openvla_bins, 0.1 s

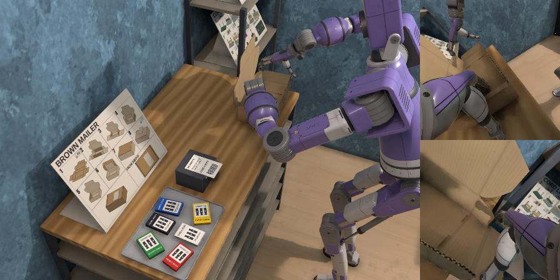R 308 -297 2086, 0 73 68, -94 -23 25, 96, tips 15 -36 106, 21 130 107, 4 130 108, -12 131 105. L 207 -86 1882, -5 82 58, -34 53 -78, 96, tips 15 12 123, 21 -105 124, 5 -104 126, -12 -107 121. Base. Camera 2067, 0 -73 -68

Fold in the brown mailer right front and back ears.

128 128 128 128 128 128 255 128 128 128 128 128 128 128 128 128 128 128 128 128 128 128 128 128 128 255 128 128 128 128 128 128 127 127 128 128 128 128 128 128 128
